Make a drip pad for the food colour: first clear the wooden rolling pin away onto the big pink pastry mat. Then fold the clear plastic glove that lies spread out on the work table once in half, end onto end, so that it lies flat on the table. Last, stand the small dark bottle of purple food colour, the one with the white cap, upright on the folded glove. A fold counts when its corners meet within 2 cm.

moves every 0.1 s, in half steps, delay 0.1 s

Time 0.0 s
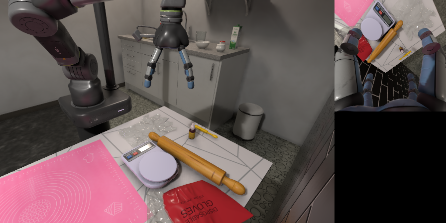C530 R505543379500600500572500570150t500414647i586500647m500586647r414500647e415500379

hold
R505508497500496500500t500506500i494500500m500494500r506500500
R511522491500488500500t500512500i489500500m500489500r511500500
R523544480500478500500t500511500i489500500m500489500r511500500
R533562472500468500500t500509499i490500499m500490499r510500499
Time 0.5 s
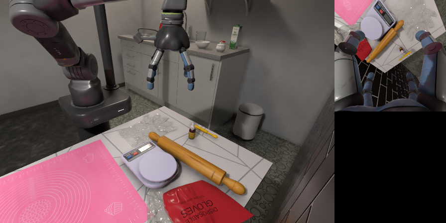C530 R506545378500600500569500572139t500423647i577500647m500577647r423500647e416501378

R540578466500460500500t500506500i489500500m500489500r511500500
R545584465500456500500t500505500i489500500m500489500r511500500
R544586464500454500500t500505500i488500500m500488500r512500500e539558471
R545584465499454498500t500507500i489500500m500489500r511500500
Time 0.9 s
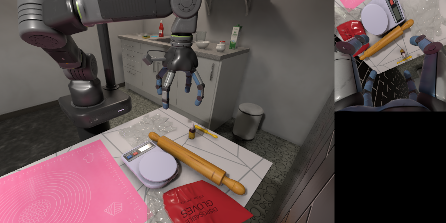C530 R514560371499600500547500589115t500432647i563500647m500563647r437500647e423510373

R541582467499454498500t500508500i490500500m500490500r510500500
R538578469499454498500t500508500i495500500m500495500r505500500
R538582469500458500500t500508500i496500500m500496500r504500500
R540590468500464500500t500501500i499500500m500499500r501500500
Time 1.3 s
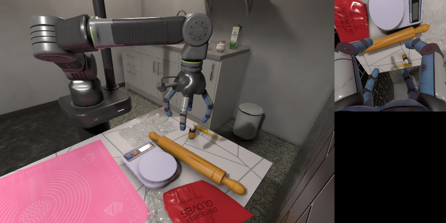C530 R520573366500600500523500597099t500440647i555500647m500555647r445500647e428518370

R540600468500468500500t500506500i485500498m500485498r515500498
R538604469499468498500t500499500i499500500m500499500r501500500e534564487
R532594475499472498500t500504500
R524574482499478498500
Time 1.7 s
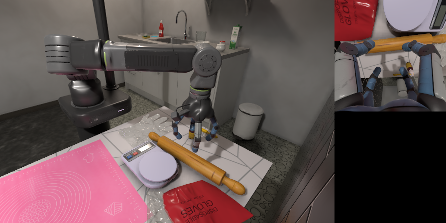C530 R527590361500600501503499600088t500444647i548500646m500548646r452500646e435527368

R514546488499486498500t500503500
hold
hold
hold
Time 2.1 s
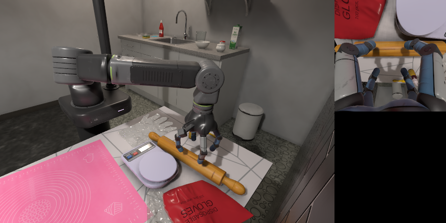C530 R529598359500600500494500600090t500447647i552500647m500552647r448500647e438533367

R500502500
R500514500
R501530502500498500500
R501542502500496500500
R501548502
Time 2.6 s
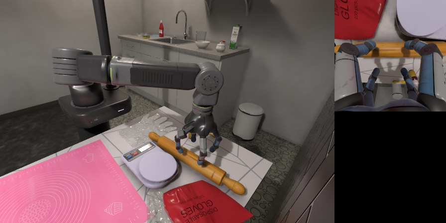C530 R529600359500600500494500600090t500447647i553500647m500553647r447500647e438534367

R500548500
R500546500500498500500
R498540501
R501534502
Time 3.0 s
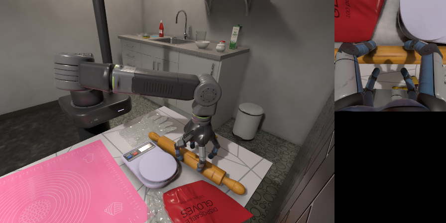C530 R529609359500600500492500600090t500447647i553500647m500553647r447500647e438538366

R500522500
hold
R500502500
Rt500503500i497500500m500497500r503500500
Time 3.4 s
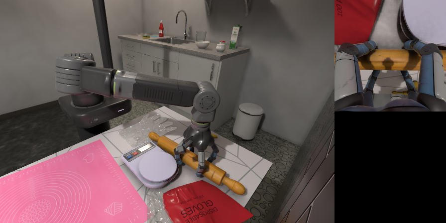C530 R529613359500600500492500600090t500447647i553500647m500553647r447500647e439539366

Rt500508500i492500500m500492500r508500500
Rt500512500i488500500m500488500r512500500
Rt500512500i488500500m500488500r512500500
Rt500498500i488500500m500488500r512500500
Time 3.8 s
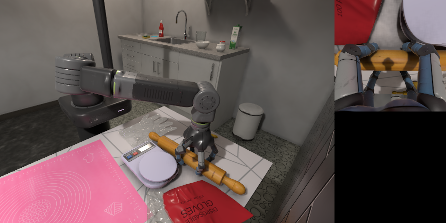C530 R529613359500600500492500600074t500455647i545500647m500545647r455500647e439539366

Rt500506498i492500498m501492498r508500498
Rt500519494i476501492m502475492r524499492
Rt500533488i461503482m502463483r537498483
Rt500534486i458504479m503458479r541496479
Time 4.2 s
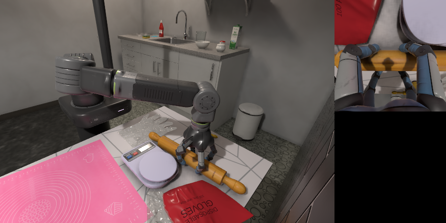C530 R529613359500600500492500600066t500458646i539496646m497539646r461504646e439540366

Rt500530488i463508482m507461481r539491481
Ri468513485m511464482r538485481
Rt500526489i469515485r537482481
Ri469516485m512464482r537481481
Ri469517485m513464482r537480481
Ri468519484r537478481
hold
R500496500i468521484m515464482r537476480
Ri468522483r537475479
Ri468523483m516464482r537473479
Ri468524482r537472479
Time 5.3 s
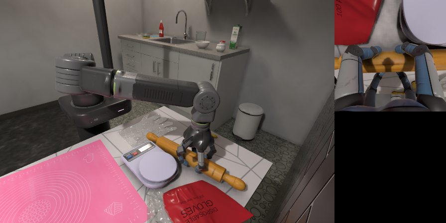C530 R529613359500600500492500600057t500462645i533493644m493536645r464508645e439540366

Ri468525482m517464481r537471479
Ri467526482m518463481
Ri467527481
R500488500
R500470500t499526489m520463481
R500446500
R497426499e496472505
R493410499t499526489m521463480e491468505
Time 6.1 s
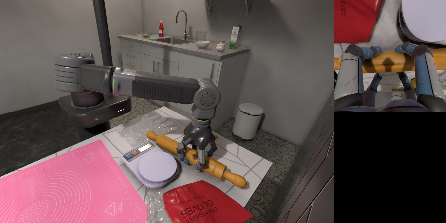C530 R529609359501600500492500600058t500463645i533493644m494536645r464509645e438538366

R484404504
R480410505
R478428506t499526489m522463479
R481452504
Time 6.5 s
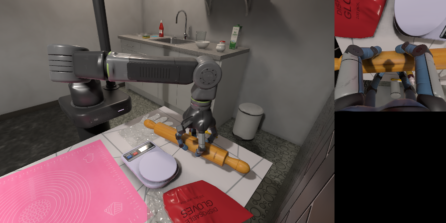C530 R527594359501600500492500600058t500463645i533493644m494536645r464509645e436531367

R490474503
hold
Rt499526489i466528480m523463479r536471479
R500498500501500502500
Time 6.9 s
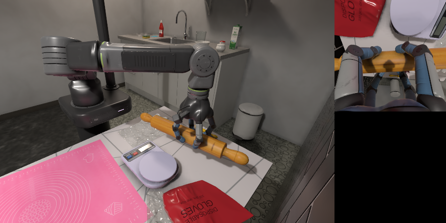C530 R525588360501600500492500600058t500463645i534493644m495536645r465509645e433528367

hold
Rt499526489m524463479
R491498496501502502500
R473498490501506502500t499526489m525462478
R446496478500512500500
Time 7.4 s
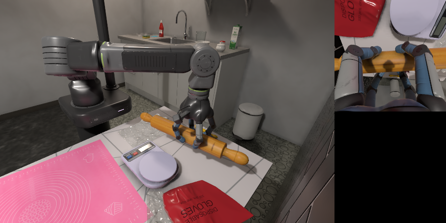C530 R525588360500600500492500600058t500463645i534493644m495536645r465509645e434528367

R418496466500518500500
R396496455500524500500e399490479
R385498451501526502500
R379498449501526502500t499526489
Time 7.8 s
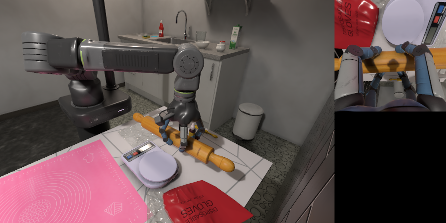C530 R513588355500600500502500600058t500463645i534493644m495536645r465509645e421526364

R378498447501526502500t499526489
R378498447501528502500t499526489e390490505
R378496447503528501500t499526489e393494510
R378496447503528501500t499526489e397498517
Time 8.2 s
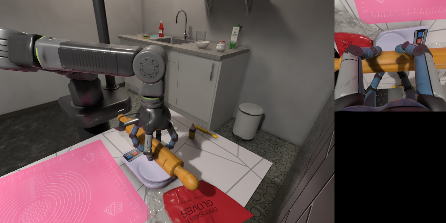C530 R491588345500600500518500598058t500463645i534493644m495536645r465509645e401524364

R376498448501526502500t499526489e400496522
R379498449501526502500t499526489
R379498449501526502500t499526489
R378498447501528502500t499526489
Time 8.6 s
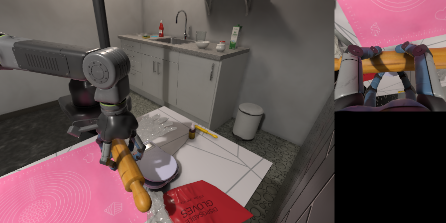C530 R470588336500600500534500594058t500463645i534493644m495536645r465509645e383523367

R376498448501528502500t499526489e421502535
R379504449501528502500t499526489
R382516450501530502500t499526489i467528481
R394540455500526500500t499526489
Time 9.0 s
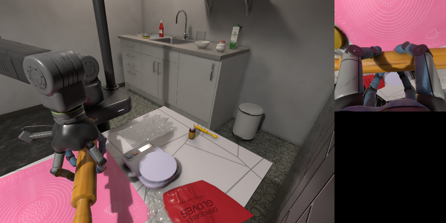C530 R448588327500600500550500587058t500463645i534493644m495536645r465509645e369523373

R415570463t499526489e453534515
R442588475t498526489
R469586486501500502500t498526489
R484570493t498526489
